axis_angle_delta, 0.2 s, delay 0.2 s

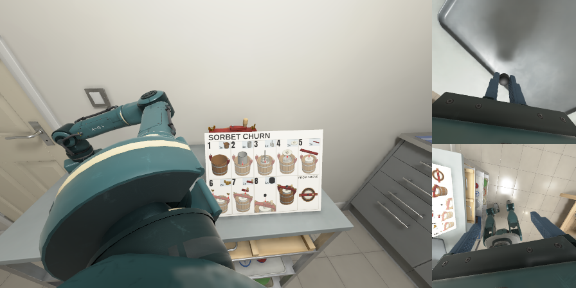R 337 -104 376, 0 0 -100, 0 -100 0, 110. L -157 646 67, 0 0 -100, 97 23 0, 21. Base. Head 62 35. Camera 71 78 513, 39 73 -57, 88 -47 0

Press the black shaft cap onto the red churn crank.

left position: 1.5 -0.2 2.8; rotation: 0.00 0.00 -1.00 6.7; gripper: 0.0
base: 0.0 0.0 0.0
